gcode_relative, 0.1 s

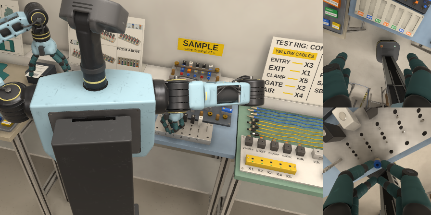R 300 -276 48, 0 0 -100, -76 -65 0, 9, tips 18 -12 131, 19 14 131, -19 7 128, -19 -7 128. L 362 204 341, 0 0 -100, 0 -100 0, 112, tips 19 66 131, 19 -66 131, -19 -66 131, -19 66 131. Base. Camera -620 -89 992, 75 -11 -66, -11 -99 4

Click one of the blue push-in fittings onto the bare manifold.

T1 G91 G1 X0.1 Y0.4 Z-1.5 A0.0 B0.0 C0.0 S0.0
